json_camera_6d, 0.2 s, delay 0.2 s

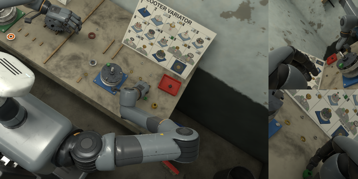R 29 21 1188, 4 40 91, 58 -75 31, 3, tips 16 32 124, 24 57 125, 6 44 65, -13 41 58. L -289 -278 1072, 37 48 80, -89 -5 44, 31, tips 17 -23 123, 26 -70 124, 6 -71 125, -15 -71 121. Base. Camera 1106, 17 -38 -91
{"right": {"position": [0.029, 0.021, 1.188], "rotation": [-0.812, -0.520, 0.264, 0.582, -0.752, 0.308], "gripper": 0.003, "thumb": [0.016, 0.032, 0.124], "index": [0.024, 0.057, 0.125], "middle": [0.006, 0.044, 0.065], "ring": [-0.013, 0.041, 0.058]}, "left": {"position": [-0.289, -0.278, 1.072], "rotation": [-0.248, 0.878, -0.408, -0.895, -0.046, 0.444], "gripper": 0.031, "thumb": [0.017, -0.023, 0.123], "index": [0.026, -0.070, 0.124], "middle": [0.006, -0.071, 0.125], "ring": [-0.015, -0.071, 0.121]}, "base": [0.000, 0.000, 0.000]}

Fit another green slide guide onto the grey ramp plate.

{"right": {"position": [0.031, 0.012, 1.166], "rotation": [-0.812, -0.520, 0.264, 0.582, -0.752, 0.309], "gripper": 0.000, "thumb": [0.019, 0.041, 0.122], "index": [0.023, 0.049, 0.122], "middle": [0.006, 0.045, 0.064], "ring": [-0.013, 0.042, 0.057]}, "left": {"position": [-0.289, -0.278, 1.072], "rotation": [-0.248, 0.878, -0.408, -0.895, -0.046, 0.444], "gripper": 0.031, "thumb": [0.017, -0.023, 0.124], "index": [0.026, -0.070, 0.124], "middle": [0.006, -0.070, 0.125], "ring": [-0.015, -0.071, 0.121]}, "base": [0.000, 0.000, 0.000]}
